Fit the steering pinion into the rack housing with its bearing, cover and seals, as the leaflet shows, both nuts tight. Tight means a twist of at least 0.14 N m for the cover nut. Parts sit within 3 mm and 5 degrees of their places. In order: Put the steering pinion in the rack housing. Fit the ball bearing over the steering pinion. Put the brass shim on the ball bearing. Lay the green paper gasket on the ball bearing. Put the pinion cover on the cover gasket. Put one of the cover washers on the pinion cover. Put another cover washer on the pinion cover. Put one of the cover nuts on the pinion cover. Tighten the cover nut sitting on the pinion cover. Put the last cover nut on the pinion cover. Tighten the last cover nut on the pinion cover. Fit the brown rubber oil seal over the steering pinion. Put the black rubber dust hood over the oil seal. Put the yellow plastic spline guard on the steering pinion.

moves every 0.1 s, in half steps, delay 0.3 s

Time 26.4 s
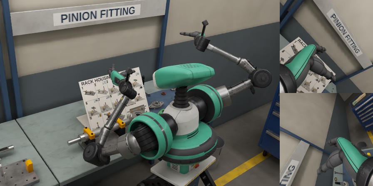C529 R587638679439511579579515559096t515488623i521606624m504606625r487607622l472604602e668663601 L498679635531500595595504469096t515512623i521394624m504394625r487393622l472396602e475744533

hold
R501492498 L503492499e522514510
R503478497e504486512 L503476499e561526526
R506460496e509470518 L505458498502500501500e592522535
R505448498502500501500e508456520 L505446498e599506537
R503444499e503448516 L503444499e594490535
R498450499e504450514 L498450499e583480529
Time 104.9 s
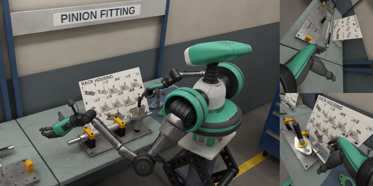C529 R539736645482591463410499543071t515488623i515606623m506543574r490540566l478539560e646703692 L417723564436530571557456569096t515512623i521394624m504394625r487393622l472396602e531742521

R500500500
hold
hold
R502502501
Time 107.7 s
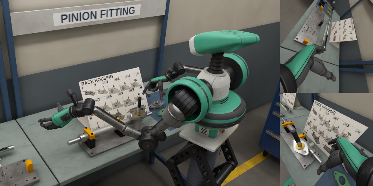C529 R543727649481591463411500546072t515488623i515606623m506543574r490540566l478539560e654700684 L416710564436530571557456569096t515512623i521394624m504394625r487393622l472396602e535729551

R566570573500514500500
R564570573500514500500
R562572572500514500500
R556572565500512500500
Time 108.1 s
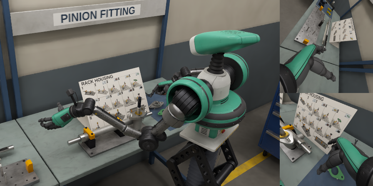C529 R556740663478591465416500554072t515488623i515606623m506543574r490540566l478539560e671687684 L417710564436530571557456569096t515512623i521394624m504394625r487393622l472396602e535729551

R538566543500508500500
R519552522
R506528505
R502510501
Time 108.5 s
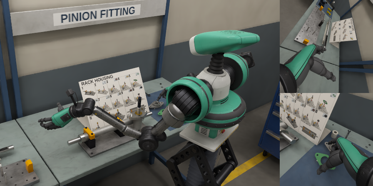C529 R568754678474591467421500561072t515488623i515606623m506543574r490540566l478539560e677674683 L417710564436530571557456569096t515512623i521394624m504394625r487393622l472396602e535729551

R498500499500500500500
hold
R500498500
hold
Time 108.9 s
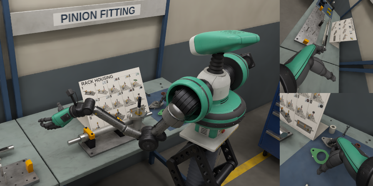C529 R571761680474591467422500562072t515488623i515606623m506543574r490540566l478539560e677677682 L417710564436530571557456569096t515512623i521394624m504394625r487393622l472396602e535729551

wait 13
R497506497t499507502i500489502
R496512494t499513502
R493518492t500513501i500490501
R493520492t500505500i500498500
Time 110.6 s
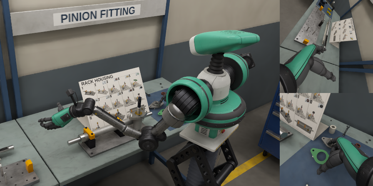C529 R571761680474591467422500562072t515488623i515606623m506543574r490540566l478539560e677677682 L417710564436530571557456569096t515512623i521394624m504394625r487393622l472396602e535729551

R493522492t501509501i501486501m500500499r500500499l501500499
R496522494t500498499i500498500m500501500r500500501l501500500
R497522497t500506501i500492501r499500500
R499520497t500498499i500506499m500500501r500500501
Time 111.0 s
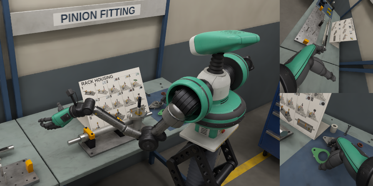C529 R569764679474591467422500562053t515501625i515594625m506543574r490540566l478539560e677681682 L417710564436530571557456569096t515512623i521394624m504394625r487393622l472396602e535729551

R501512498
hold
Rt499498500
hold
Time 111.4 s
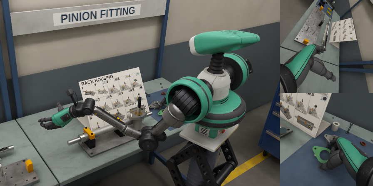C529 R569768678474591467422500562048t515503625i515588626m506544574r490540566l479539560e676686681 L417710564436530571557456569096t515512623i521394624m504394625r487393622l472396602e535729551

Rt499498499
hold
R499500502t499498499
Rt498498500
Rt498499500
R500498500t499500500
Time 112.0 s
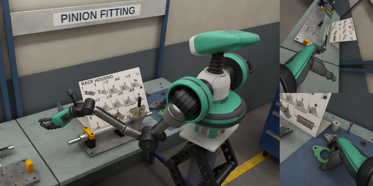C529 R569769678474591467422500562052t516501624i515593625m506544575r490540566l479539560e676686681 L417710564436530571557456569096t515512623i521394624m504394625r487393622l472396602e535729551

hold
Rt500501500
Rt501505500i500496500
Rt501507500i500494500
Rt501507500i500493500
Rt500506500i500494500
Rt500506500i500494500
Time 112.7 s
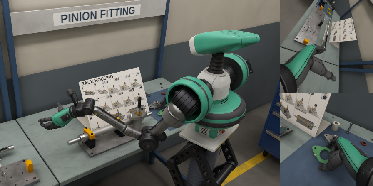C529 R569769678474591467422500562051t515501624i515592625m506544575r490540566l479539560e676686681 L417710564436530571557456569096t515512623i521394624m504394625r487393622l472396602e535729551

Rt500503500i500497500m500500499
Rm500500498r500500499l500500499
Rr500500498
Rm500500498l500500498
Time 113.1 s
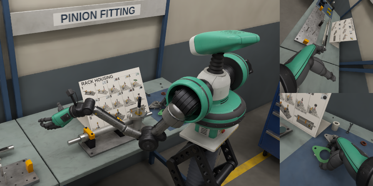C529 R569769678474591467422500562042t515507624i515586625m506544575r490540566l479539560e676686681 L417710564436530571557456569096t515512623i521394624m504394625r487393622l472396602e535729551

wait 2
R500494500
R501488498
R500480500
R500474500
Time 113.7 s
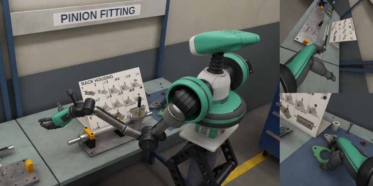C529 R569769678474591467422500562042t515507624i515585625m506544572r490540564l479539558e676686681 L417710564436530571557456569096t515512623i521394624m504394625r487393622l472396602e535729551

R496456498
R492436494
R477414483
R461400474
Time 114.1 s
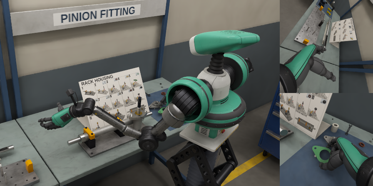C529 R569765678474591467422500562042t515507624i515585625m506544572r490540564l479539558e676683681 L417710564436530571557456569096t515512623i521394624m504394625r487393622l472396602e535729551

R449396466
R446398465497500501500
R444400464
R445400462e453550512
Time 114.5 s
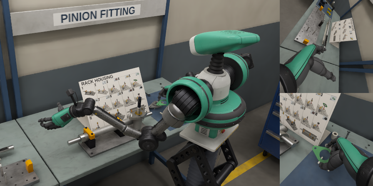C529 R563747675473591467422500562042t515507624i515585625m506544572r490540564l479539558e676677683 L417710564436530571557456569096t515512623i521394624m504394625r487393622l472396602e535729551

R444402455499498502500e435558512
R443406446
R444416435497500501500
R444428424497500501500
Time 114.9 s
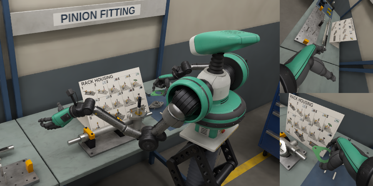C529 R552727667473590466422500563042t515507624i515585625m506544572r490540564l479539558e670685685 L417710564436530571557456569096t515512623i521394624m504394625r487393622l472396602e535729551

R448446411497500501500
R451462399498500504500
R456474393
R459484392
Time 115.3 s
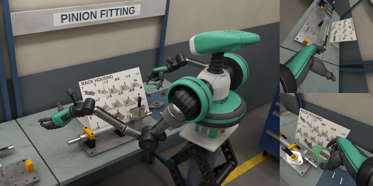C529 R540711654472589465422500562042t515507624i515585625m506544572r490540564l479539558e650698687 L417710564436530571557456569096t515512623i521394624m504394625r487393622l472396602e535729551

R460494403497500501500
R462504419e418512468
R466514439e440508473
R470526456
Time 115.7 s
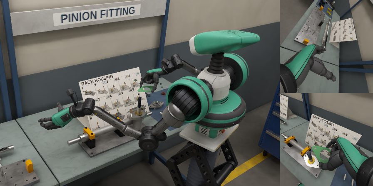C529 R531706632471589464422499562042t515507624i515585625m506544572r490540564l479539558e625705682 L417710564436530571557456569096t515512623i521394624m504394625r487393622l472396602e535729551

R479544473
R491560487
R499572497
R502574501
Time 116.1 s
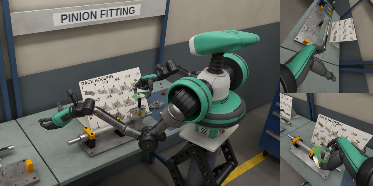C529 R524710621471588464422500562042t515507624i515585625m506544572r490540564l479539558e612708677 L416710564436530571557456569096t515512623i521394624m504394625r487393622l472396602e535729551

R502568501
R502558501e527512499
R500536500e515504500
hold
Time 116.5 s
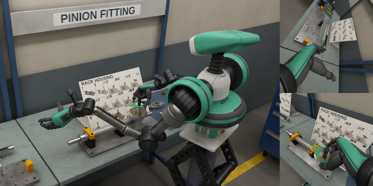C529 R523722620471588463422500562042t515507624i515585625m506544572r490540564l479539558e616713674 L417710564436530571557456569096t515512623i521394624m504394625r487393622l472396602e535729551

hold
hold
hold
hold
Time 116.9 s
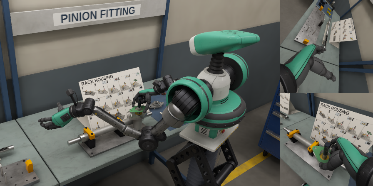C529 R523730620471588463422500562042t515507624i515585625m506544572r490540564l479539558e620714674 L417710564436530571557456569096t515512623i521394624m504394625r487393622l472396602e535729551

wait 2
R503502499504504495500
R503502497508504493500
R502504496507504494500
R499506497
R500512500
R502514501
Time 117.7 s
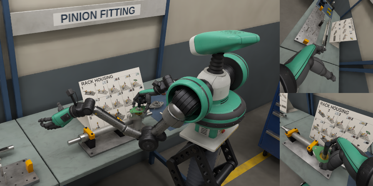C529 R524731620472590466423500564042t515507624i515585625m506544572r490540564l479539558e618714674 L417710564436530571557456569096t515512623i521394624m504394625r487393622l472396602e535729551

R502518501
R500518500
R500518500
R500514500t500502500i500497500r500500499
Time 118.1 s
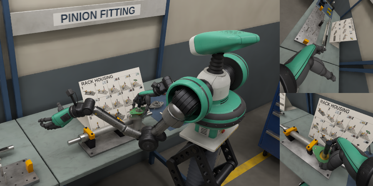C529 R524733620473591468424500564042t515507624i515585625m506544572r490540564l479539558e618715673 L416710564436530571557456569096t515512623i521394624m504394625r487393622l472396602e535729551

R500510500t500502500
Rt500504500i500495500m500500502r500500502l500500502
Rt500505500i500495500
Rt500505500i500495500m500500502
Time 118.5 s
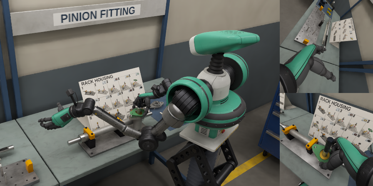C529 R524737620473591468423500564038t515510624i515583625m506544572r490540564l479539558e619716673 L416710564436530571557456569096t515512623i521394624m504394625r487393622l472396602e535729551

Ri499500500
Rt500504500i500501500
hold
Rt499504500
